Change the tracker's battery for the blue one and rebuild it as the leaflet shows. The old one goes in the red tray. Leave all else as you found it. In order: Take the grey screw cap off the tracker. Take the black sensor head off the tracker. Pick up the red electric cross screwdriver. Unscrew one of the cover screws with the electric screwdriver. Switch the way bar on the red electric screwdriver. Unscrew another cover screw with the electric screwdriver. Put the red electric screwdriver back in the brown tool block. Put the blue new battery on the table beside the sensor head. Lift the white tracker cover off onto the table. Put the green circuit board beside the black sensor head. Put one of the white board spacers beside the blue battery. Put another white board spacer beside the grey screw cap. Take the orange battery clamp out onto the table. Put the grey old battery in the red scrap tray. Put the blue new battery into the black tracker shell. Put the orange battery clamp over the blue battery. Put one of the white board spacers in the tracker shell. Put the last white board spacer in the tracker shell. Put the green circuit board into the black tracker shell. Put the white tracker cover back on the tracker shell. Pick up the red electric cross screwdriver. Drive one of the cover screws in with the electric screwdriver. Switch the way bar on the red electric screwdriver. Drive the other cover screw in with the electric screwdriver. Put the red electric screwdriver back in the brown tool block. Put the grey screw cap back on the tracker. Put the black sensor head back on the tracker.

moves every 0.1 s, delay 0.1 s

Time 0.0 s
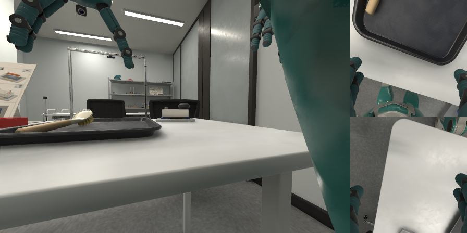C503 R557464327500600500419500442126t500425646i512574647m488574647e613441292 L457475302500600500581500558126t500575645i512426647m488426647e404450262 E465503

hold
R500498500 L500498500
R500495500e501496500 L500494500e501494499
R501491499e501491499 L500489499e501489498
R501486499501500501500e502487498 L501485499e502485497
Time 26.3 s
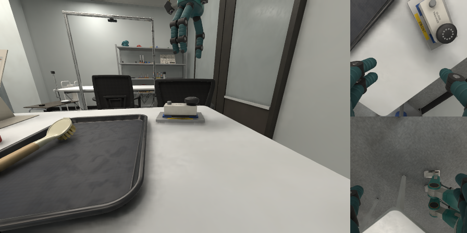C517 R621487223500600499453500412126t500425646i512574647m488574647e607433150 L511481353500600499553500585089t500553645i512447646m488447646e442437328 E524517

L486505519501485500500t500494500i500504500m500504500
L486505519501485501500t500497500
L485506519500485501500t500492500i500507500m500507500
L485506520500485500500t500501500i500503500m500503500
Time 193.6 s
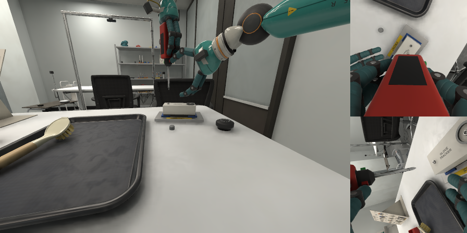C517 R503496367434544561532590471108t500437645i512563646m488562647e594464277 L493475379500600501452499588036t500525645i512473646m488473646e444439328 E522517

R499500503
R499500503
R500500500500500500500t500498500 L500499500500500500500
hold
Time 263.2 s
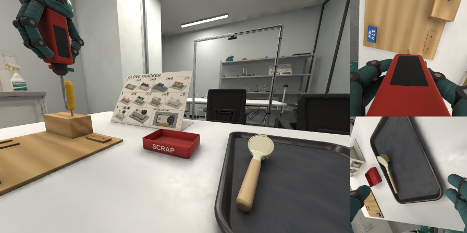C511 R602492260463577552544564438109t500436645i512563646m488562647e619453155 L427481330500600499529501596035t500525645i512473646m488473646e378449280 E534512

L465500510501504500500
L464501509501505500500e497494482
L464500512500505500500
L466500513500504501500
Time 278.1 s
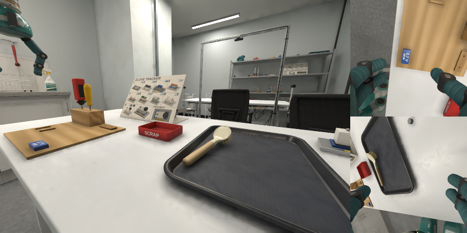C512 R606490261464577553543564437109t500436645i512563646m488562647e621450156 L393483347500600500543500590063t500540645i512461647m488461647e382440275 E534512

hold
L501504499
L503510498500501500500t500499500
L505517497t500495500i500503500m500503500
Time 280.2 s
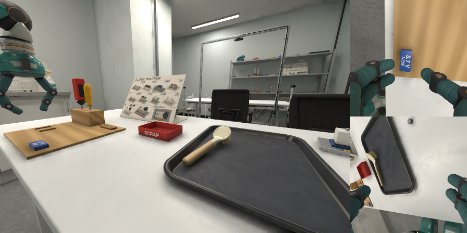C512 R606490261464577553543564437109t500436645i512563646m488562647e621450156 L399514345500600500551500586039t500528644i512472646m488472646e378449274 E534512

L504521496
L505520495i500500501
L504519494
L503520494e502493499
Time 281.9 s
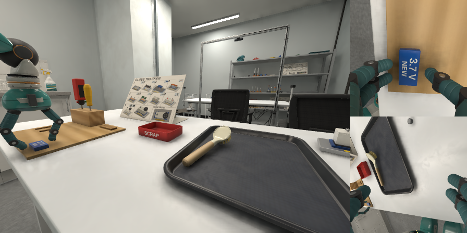C512 R606490261464577553543564437109t500436645i512563646m488562647e621450156 L403534340500600500552500585046t500532645i512470646m488469646e381443277 E534512

L500502500
L500503500
L500503500
L500502500
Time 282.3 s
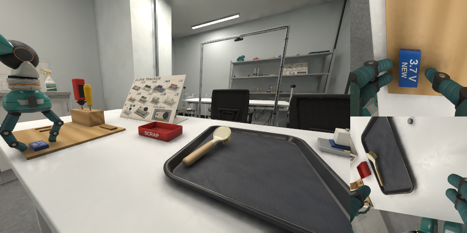C512 R606490261464577553543564437109t500436645i512563646m488562647e621450156 L403536340500600500552501585046t500532645i512470646m488469646e381443278 E534512

L500501500
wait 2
Lt500492500i500508500m500508500
Lt500488500i500511500m500512500
Lt500488500i500511500m500512500
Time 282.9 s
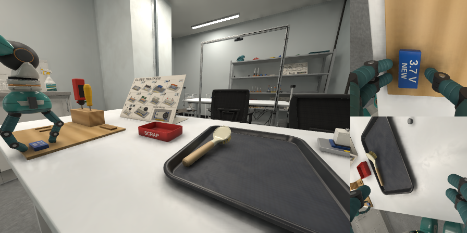C512 R606490261464577553543564437109t500436645i512563646m488562647e621450156 L403536340500600500552500585038t500528645i512473646m488473647e381443278 E534512

Lt500498500i500501500m500502500
Lt500496498i500503499m500503499
Lt500492497i500505498m500505498
Lm500506498
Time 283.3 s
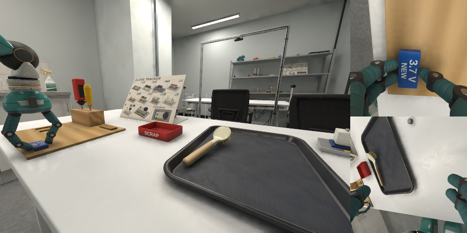C512 R606490261464577553543564437109t500436645i512563646m488562647e621450156 L403536340500600500552500585027t500522645i512478646m488478647e381443278 E534512

Lt500492498i500507499m500507498
hold
hold
L500495500i500506498
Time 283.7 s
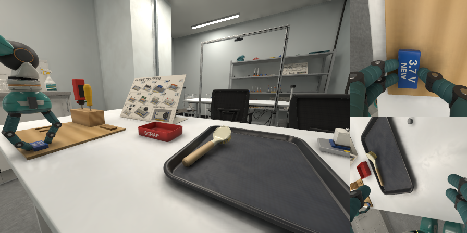C512 R606490261464577553543564437109t500436645i512563646m488562647e621450156 L403536340500600500552500585026t500522645i512479646m488479646e381443278 E534512

L499490500
L499483502
L498477505
L495473508
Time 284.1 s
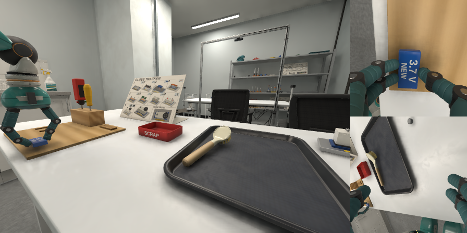C512 R606490261464577553543564437109t500436645i512563646m488562647e621450156 L403530341500600500552500585026t500522645i512479646m488479646e381442276 E534512

L494471508e499500495
L495475508
L496480507
L498487504
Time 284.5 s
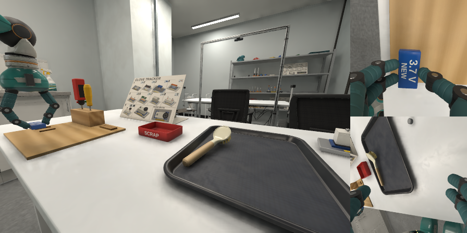C512 R606490261464577553543564437109t500436645i512563646m488562647e621450156 L401519344500600500552500585026t500522645i512479646m488479646e381441275 E534512

L499493502
L499497501
hold
hold
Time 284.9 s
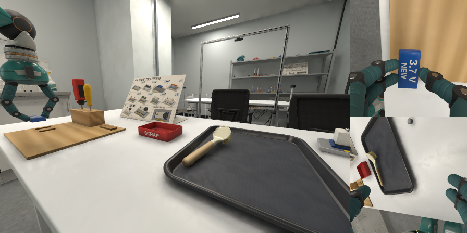C512 R606490261464577553543564437109t500436645i512563646m488562647e621450156 L400516345500600500552500585026t500522645i512479646m488479646e381441275 E534512

B500500499
B502499492
B504498480
B507496465
B510494452
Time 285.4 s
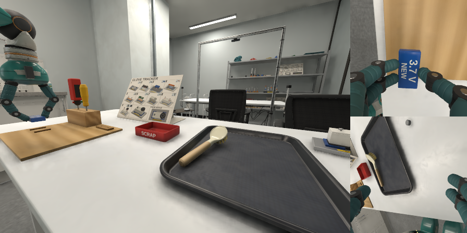C512 R608490259465577554542564436109t500436645i512563646m488562647e620450151 L404516348500600500554500584026t500522645i512479646m488479646e385441280 E534512

B512492441
B514491434
B515491429
B515491428
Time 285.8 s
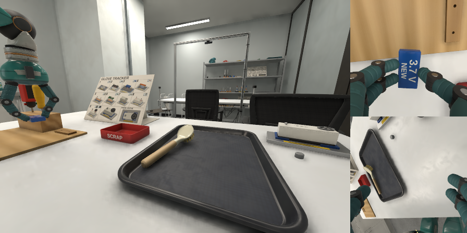C511 R608492257466577554541564435109t500436645i512563646m488562647e618451148 L405517348500600500556500583026t500522645i512479646m488479646e386442282 E534512

L500500500 B514491428
B513491433
B512492441
B510494451
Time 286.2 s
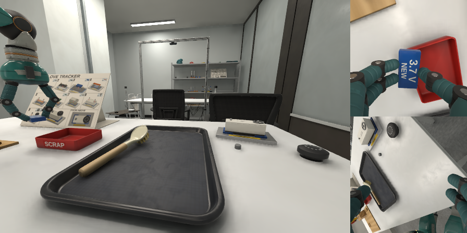C511 R605491256465577554541564435109t500436645i512563646m488562647e616451148 L403517348500600499555501583026t500522645i512479646m488479646e383441281 E534512

B507495463
L499500500501500499500 B505497477
hold
hold
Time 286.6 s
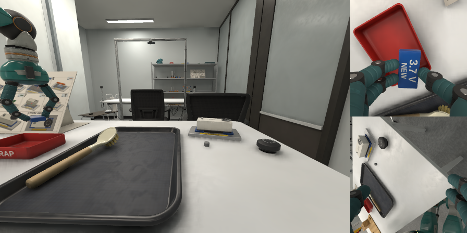C512 R603493259463576553543564437109t500436645i512563646m488562647e618453154 L397519342500600500552500585026t500522645i512479646m488479646e378444272 E534512

hold
hold
hold
hold
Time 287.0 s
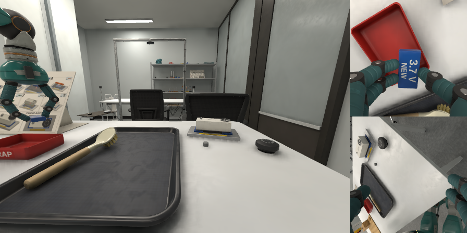C512 R602493260463577553544564437109t500436645i512563646m488562647e619453155 L395519341500600500551500586026t500522645i512479646m488479646e377444271 E534512

hold
hold
E491504
E472513
E454522
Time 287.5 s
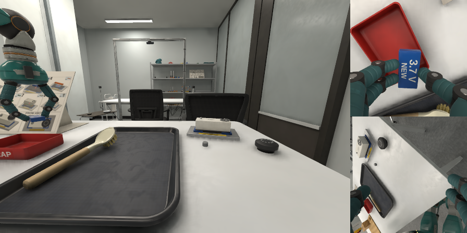C512 R602493260463577552544564437109t500436645i512563646m488562647e619453155 L395519341500600500551500586026t500522645i512479646m488479646e377444270 E533512

E451523
hold
hold
hold
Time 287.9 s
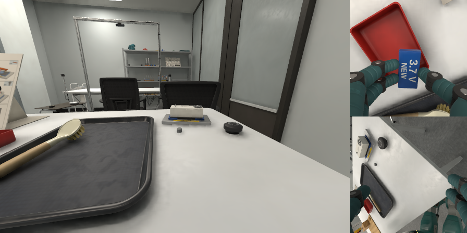C516 R589488279455577546554564445109t500436645i512563646m488562647e622447178 L371514326500600500537500593026t500522645i512479646m488479646e365438253 E523517

hold
hold
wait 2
L506500501
L514500501
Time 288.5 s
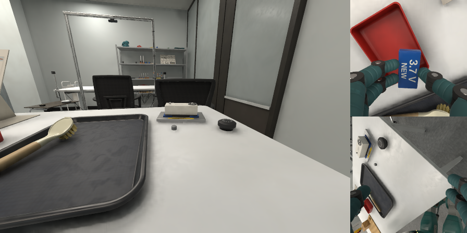C517 R587488283453577544556564447109t500436645i512563646m488562647e624447183 L368513322500600500533500594026t500522645i512479646m488479646e364438249 E522517

L524500502500499500500
L531499503500498500500
L538499504500498500500e500500511
L541499505500498500500
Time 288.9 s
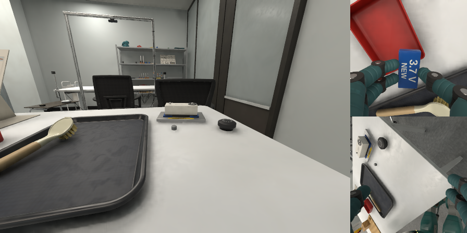C517 R587488283453577544556564447109t500436645i512563646m488562647e624447183 L379513323500600500532500595026t500522645i512479646m488479646e364437252 E522517

L543499506
L543499505500498499500
L544498505500498499500e501504524
L544498504499498500500
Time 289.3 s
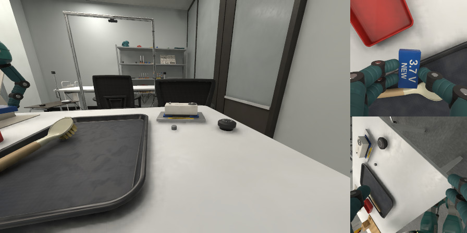C517 R587488283453577544556564447109t500436645i512563646m488562647e624447183 L398513325500600501529499596026t500522645i512479646m488479646e365437261 E522517

L544499505499498500500
L543500505500498500500
L544499506500498500500
L545498506500498499500
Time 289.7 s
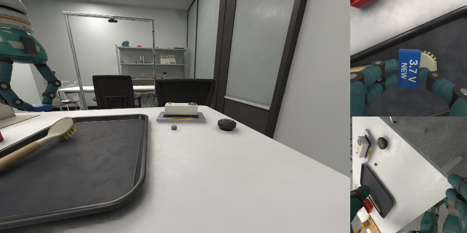C517 R587488283453577544556564447109t500436645i512563646m488562647e624447183 L417512327499600500526500596026t500522645i512479646m488479646e368439276 E522517

L545498506500498499500
L544499506500498500500
L543500505500498500500
L542500504500498499500
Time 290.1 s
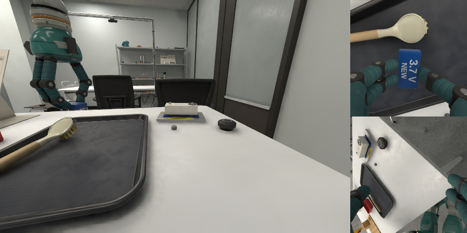C517 R587488283453577544556564447109t500436645i512563646m488562647e624447183 L436512329500600500523500597026t500522645i512479646m488479646e374443293 E522517

L543501503500498499500
L544502503500498500500e528508537
L544502501500497500500
L543502500500497500500
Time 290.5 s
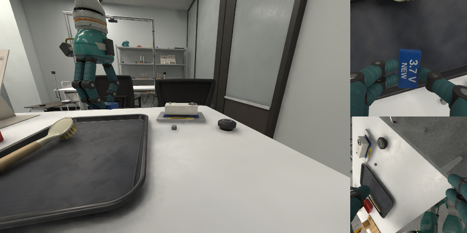C517 R587488283453577544556564447109t500436645i512563646m488562647e624448183 L455512330500600500520500598026t500522645i512479646m488479646e386447309 E522517

L543504499500497499500
L543504499500497499500
L544504499500497500500
L544504500501498500500
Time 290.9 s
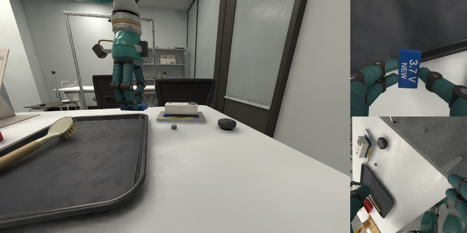C517 R587487283453577544556564447109t500436645i512563646m488562647e624447183 L474513330500600499515501599026t500522645i512479646m488479646e403450322 E522517

L543504501501498500500
L544504500500497500500
L545504500500497499500e544504514
L545504500500497499500
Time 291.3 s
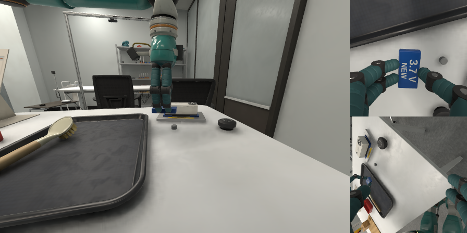C517 R587487283453577544556564447109t500436645i512563646m488562647e624447183 L493515330500600500511500599025t500522645i512479646m488479646e421453329 E522517

L543503500
L542505500500498500500
L541509500501498500500
L537516498501498499500
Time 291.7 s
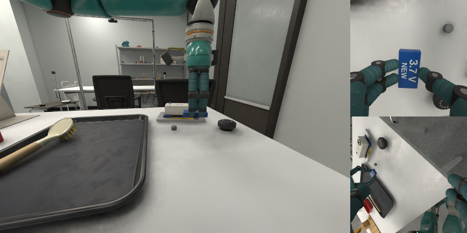C517 R587488283453577544556564447109t500436645i512563646m488562647e624447183 L512518330500600499508501600025t500522645i512479646m488479646e440457332 E522517

L531522498
L524527499
L515527500500500500500
L507524501
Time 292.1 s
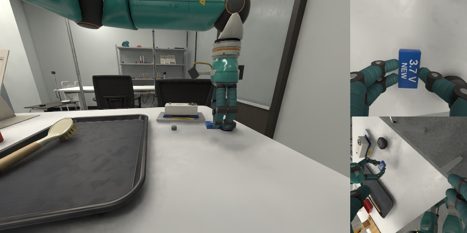C517 R587488283453577544556564447109t500436645i512563646m488562647e624447183 L525528329500600500506500600025t500521645i512479646m488479646e451463331 E522517

L502516501
L501510500
L500504499
hold
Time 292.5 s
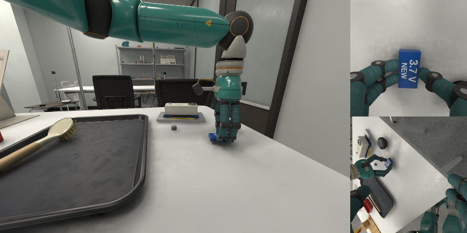C517 R587488283453577544556564447109t500436645i512563646m488562647e624447183 L526534329500600500506500600025t500521645i512479646m488479646e452466331 E522517

hold
hold
hold
L500502500
L500503500
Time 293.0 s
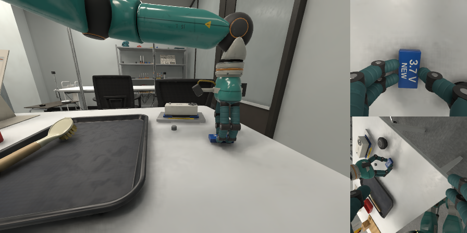C517 R587488283453577544556564447109t500436645i512563646m488562647e624447183 L526535329500600500506500600025t500521645i512479646m488479646e452466331 E522517

L500503500
L500502500e501497500
L499503500
L500500500
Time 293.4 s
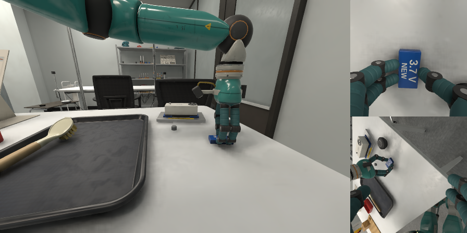C517 R587488283453577544556564447109t500436645i512563646m488562647e624447183 L526536329500600500506500600025t500521645i512479646m488479646e452466331 E522517

hold
L500500500m500505499
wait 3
Lt500495498i500504499m500504499
L499500500t500498500i500501500m500501500
Lt500501500i500499500m500499500
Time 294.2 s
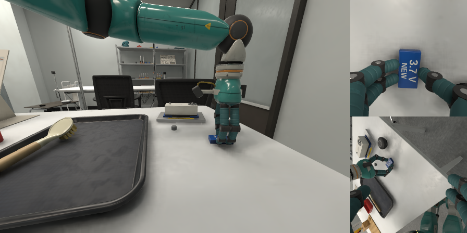C517 R587488283453577544555564447109t500436645i512563646m488562647e624447183 L526535329500600500506500600026t500522645i512479646m488479647e452466331 E522517

Lt500502500i500498500m500498500
Lt500503500i500497500m500496500
Lt500505500i500495500m500495500
Lt500506500i500495500m500494500
Li500496500m500496500
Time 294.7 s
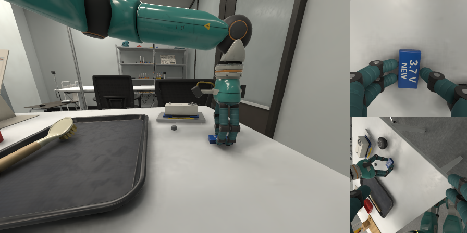C517 R587488283453577544556564447109t500436645i512563646m488562647e624447183 L526535329500600500506500600035t500526646i512475646m488474647e452466331 E522517

Li500497500
hold
hold
hold
L501495500
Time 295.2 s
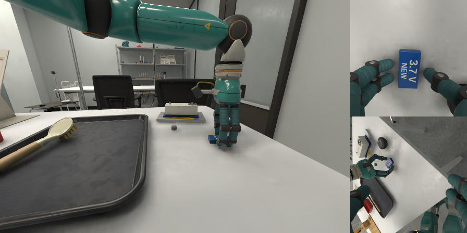C517 R587488283453577544556564447109t500436645i512563646m488562647e624447183 L526535329500600500506500600042t500530645i512471646m488471647e452466331 E522517

L500488501
L499480505
L496475509t500502500i500498500m500498500
L491473518
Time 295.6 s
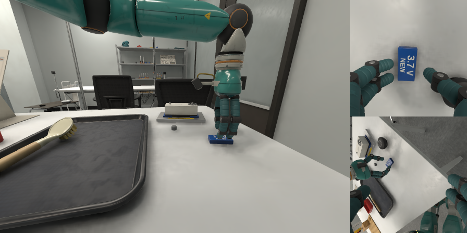C517 R587488283453577544555564447109t500436645i512563646m488562647e624447183 L525528331500600500506500600042t500530645i512471646m488471647e450462332 E522517

L488474525t500504500i500496500m500496500
L486476530
L484478532t500504500i500496500m500496500
L483482534t500504500i500496500m500496500
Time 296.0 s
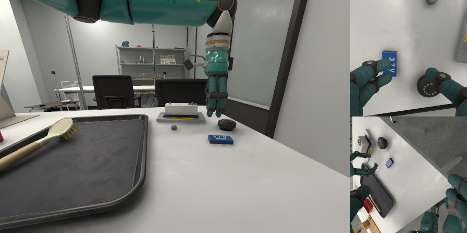C517 R587488283453577544555564447109t500436645i512563646m488562647e624447183 L519517344500600500506500600050t500534645i512467646m488467647e445457332 E522517

L481487535t500504500i500496500m500496500
L480493537t500505500i500495500m500495500
L481497537
L481499537t500505500i500495500m500494500
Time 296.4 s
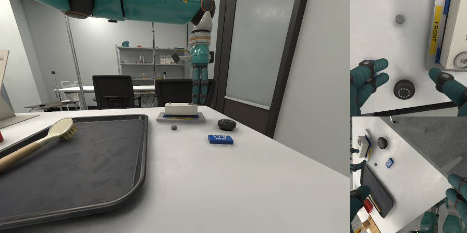C517 R587488283453577544556564447109t500436645i512563646m488562647e624447183 L511513359500600500506500600060t500539645i512462646m488462647e441456332 E522517

L481499536m500496500
L482501536t500506500i500494500m500494500
L485504534t500504500i500496500m500496500
L489509528t500504500i500495500m500496500
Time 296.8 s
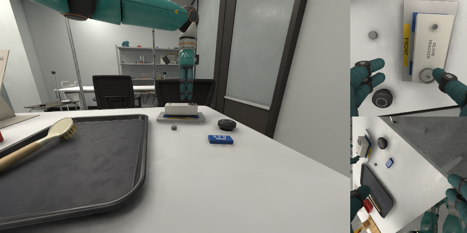C517 R587488283453577544556564447109t500436645i512563646m488562647e624447183 L503514375500600499506501600071t500545645i512457646m488456647e442457332 E522517

L494511520m500497500
L498509512t500502500
L500506506
L500503503
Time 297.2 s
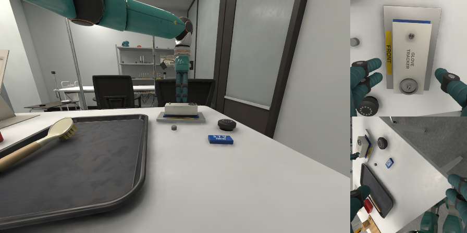C517 R587488283453577544556564447109t500436645i512563646m488562647e624447183 L502517381500600500506500600076t500547645i512454646m488454647e445459332 E522517

L500501501
hold
hold
L500504500t500497500i500502500m500502500
L499509499t500494500i500505500m500504500
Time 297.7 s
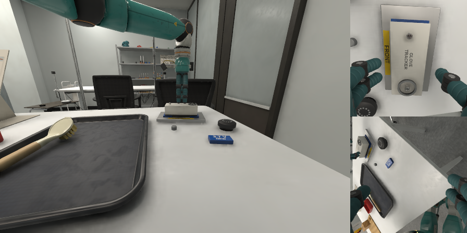C517 R587488283453577544556564447109t500436645i512563646m488562647e624447183 L502518381500600500506500600076t500547645i512454646m488454647e446460332 E522517

L499514499t500499500i500501500m500501500
L499516500t500496500i500504500m500504500
L500513500t500499500
L500508500t500497500m500502500
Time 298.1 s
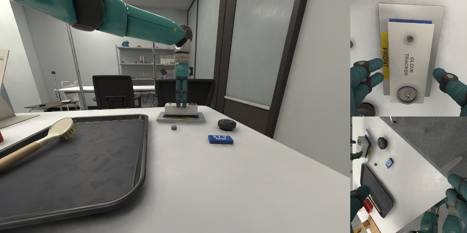C517 R587488283453577544556564447109t500436645i512563646m488562647e624447183 L501524381500600500506500600069t500543646i512457646m488457647e445463332 E522517

L501503500t500499500i500501500
Lm500501500
L500500500
hold
Lt500496500i500504500m500504500
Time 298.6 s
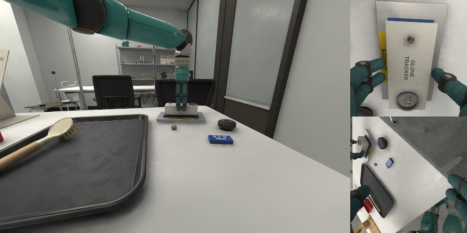C517 R587488283453577544556564447109t500436645i512563646m488562647e624447183 L502525381500600500506500600066t500542646i512459646m488459647e445463332 E522517

Lt500493500i500506500m500506500
Lt500496500i500503500m500503500
Lt500498500i500503500m500503500
Li500505500m500505500
hold
Lt500498500i500501500m500501500
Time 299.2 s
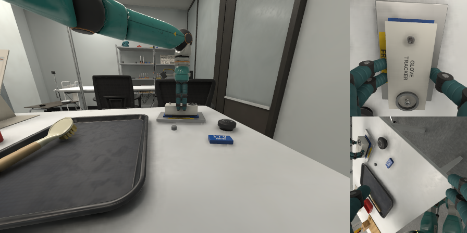C517 R587488283453577544556564447109t500436645i512563646m488562647e624447183 L502525381500600500506500600056t500538646i512465646m488465647e445463332 E522517

Lt500493499i500502500m500502499
Lt500488498i500505499m500505499
Lt500487498i500507499m500508499
Lt500489498i500508499
Lt500488498i500510499m500510499
L500499500
L500497500
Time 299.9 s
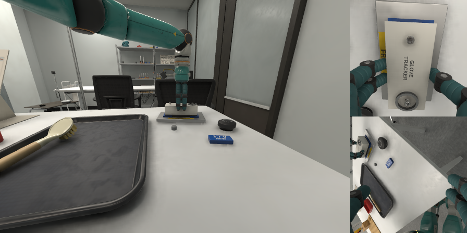C517 R587488283453577544556564447109t500436645i512563646m488562647e624447183 L502525381500600500506500600053t500535645i512465647m488465647e445463332 E522517

L500496500
L500496500
L500497500
L501497500
